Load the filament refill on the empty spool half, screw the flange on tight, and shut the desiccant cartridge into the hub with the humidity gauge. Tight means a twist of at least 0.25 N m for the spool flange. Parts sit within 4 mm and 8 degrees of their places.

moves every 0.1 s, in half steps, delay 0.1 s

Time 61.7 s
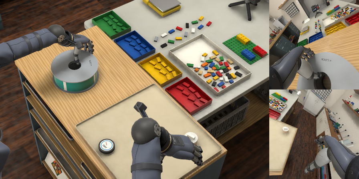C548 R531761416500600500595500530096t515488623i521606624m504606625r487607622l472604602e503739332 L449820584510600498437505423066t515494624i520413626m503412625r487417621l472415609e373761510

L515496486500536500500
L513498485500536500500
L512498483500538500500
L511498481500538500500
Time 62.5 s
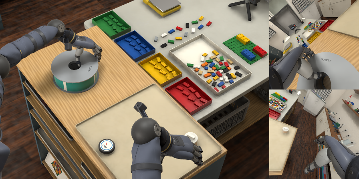C548 R531761416500600500595500530096t515488623i521606624m504606625r487607622l472604602e503739332 L454820577508599494406505467066t515494625i521413626m503412625r487417621l472415609e381765511

L506500478500538500500
L504500479500536500500
L503500480500534500500
L501500482500532500500
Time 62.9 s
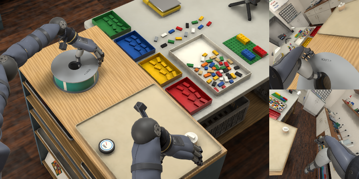C548 R531761416500600500595500530096t515488623i521606624m504606625r487607622l472604602e503739332 L455820573506599492400505493066t515494625i521413626m503412625r487417621l472415609e388767511

L501500484498528501500
L500500487498524501500
L500500490500516500500
L501498492500510500500
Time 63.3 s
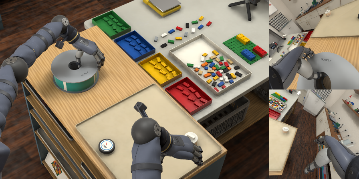C548 R531761416500600500595500530096t515488623i521606624m504606625r487607622l472604602e503739332 L455820570504599491401505513066t515494625i521413626m503412625r487417621l472415609e397768511

hold
Lm501504500
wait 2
Lt500493500i500503500m500502500r500501500
Lt501500500i499500500m499500500r500501500
Lt500501500i500498500m500498500r500498500l500498500
Lt500502500i500497500m500497500r500497500l500497500
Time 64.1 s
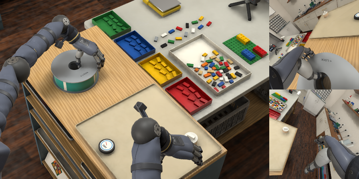C548 R531761416500600500595500530096t515488623i521606624m504606625r487607622l472604602e503739332 L455820569504599490401505516069t515496624i520413626m503412625r487417621l472415609e398767510

Lt500503500i500496500m500496500r500495500
Lt500507500i500492500m500492500r500488500l500490497
Lt501510500i500490500m500491500r500486500l500488495
Lt501507500
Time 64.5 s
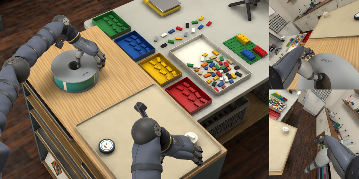C548 R531761416500600500595500530096t515488623i521606624m504606625r487607622l472604602e503739332 L455820569504599490401505516082t514502625i521405626m503405625r487407622l472406608e398767510

hold
hold
L500500500500498500500
L500500503500492500500m501500500
L502500509500484500500
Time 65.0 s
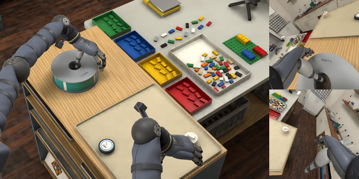C548 R531761416500600500595500530096t515488623i521606624m504606625r487607622l472604602e503739332 L455820569504599490401505515092t515507624i521400626m503400625r487400621l473403606e398767510

L501500514500476500500
L499500518502468499500
L497500520502464499500
L495498519500464500500
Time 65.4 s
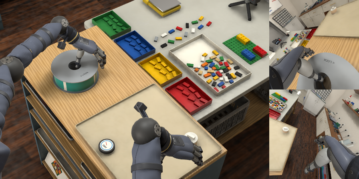C548 R531761416500600500595500530096t515488623i521606624m504606625r487607622l472604602e503739332 L455820572505599491400505499092t515507624i521400626m504400625r487400621l473403606e391767511

L493500518500464500500
L493500518502462499500
L493500518502462499500
L492498519500462500500
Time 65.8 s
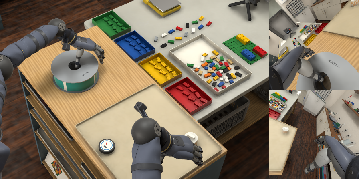C548 R531761416500600500595500530096t515488623i521606624m504606625r487607622l472604602e503739332 L454820576507600493404505471092t515507624i521400626m504400625r487400621l473403606e382766511

L492498519500464500500
L491498517500464500500
L491498517500462500500
L488498517500462500500
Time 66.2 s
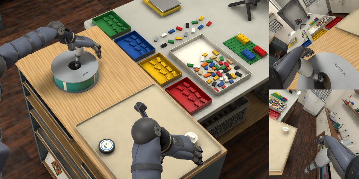C548 R531761416500600500595500530096t515488623i521606624m504606625r487607622l472604602e503739332 L453820580509599495416505446092t515507624i521400626m504400625r487400621l473403606e377764511

L487498513500462500500
L484498512500462500500
L484498512500464500500
L481500512500464500500
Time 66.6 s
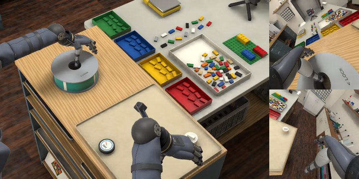C548 R531761416500600500595500530096t515488623i521606624m504606625r487607622l472604602e503739332 L450820584510599498434505425092t515507624i521400626m504400625r487400621l473403606e374762510

L482500509500462500500
L480500507500462500500
L482500506500462500500
L482500506500462500500
